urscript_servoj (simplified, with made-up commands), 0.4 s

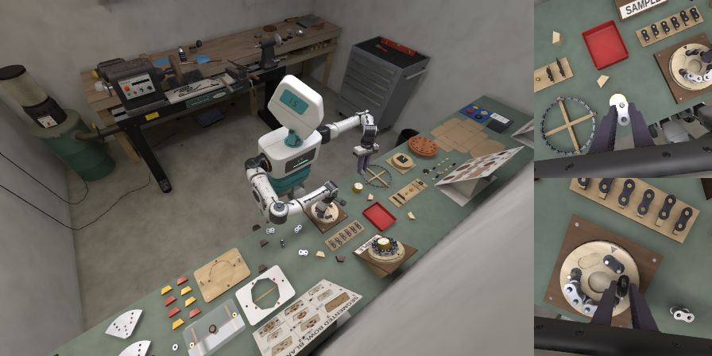R joints 95 13 -95 104 94 -85 74, 374 9 912, 0 0 -100, 28 -96 0, 24. L joints 106 88 -74 135 105 -99 34, 330 327 1054, 26 -8 -96, -26 -97 1, 23. Torso joints 344. Base. Camera 757 -598 2095, -52 32 -79, 54 84 -1
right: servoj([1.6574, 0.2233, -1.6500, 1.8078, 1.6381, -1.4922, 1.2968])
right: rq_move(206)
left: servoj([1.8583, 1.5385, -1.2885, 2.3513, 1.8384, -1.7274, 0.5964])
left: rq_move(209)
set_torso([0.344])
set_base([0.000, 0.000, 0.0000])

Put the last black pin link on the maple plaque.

right: servoj([1.6912, 0.2375, -1.6122, 1.8128, 1.6805, -1.5292, 1.2931])
left: rq_move(219)
set_base([0.000, 0.000, 0.0001])
